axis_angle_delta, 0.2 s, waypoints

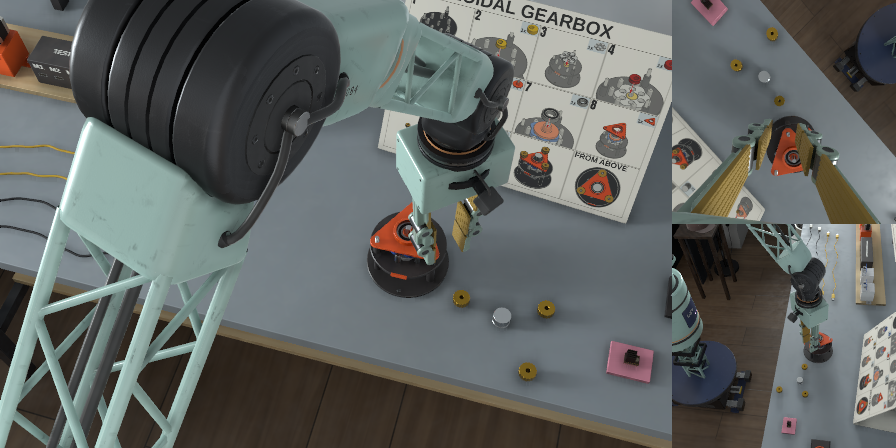R 766 -243 141, 0 0 -100, -63 78 0, 41. Camera 158 -328 1204, 48 19 -86, 29 -96 -6

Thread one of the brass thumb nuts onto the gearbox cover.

position: -1.4 -2.6 -1.8; rotation: -0.01 0.03 1.00 18.0
